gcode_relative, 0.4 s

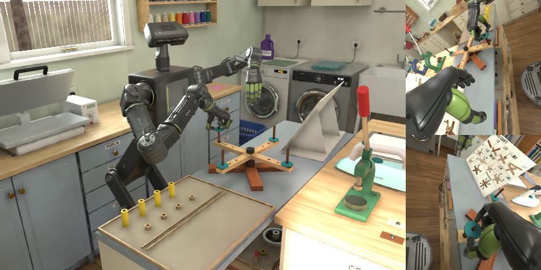R 332 -16 133, -15 11 -98, 61 80 0, 23, tips 17 21 106, 16 73 108, 6 45 64, -10 42 57, -22 41 52. L 317 291 205, -1 0 -100, -46 89 0, 72, tips 15 -3 124, 21 -90 125, 4 -90 126, -12 -91 121, -28 -93 108. Base. Camera 1088 -1209 663, -54 76 -36, 82 57 -2

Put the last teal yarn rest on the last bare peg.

T1 G91 G1 X0.0 Y0.0 Z-10.5 A0.0 B0.0 C0.0 S8.2
T2 G91 G1 X0.0 Y0.0 Z0.0 A0.0 B0.0 C0.0 S71.9
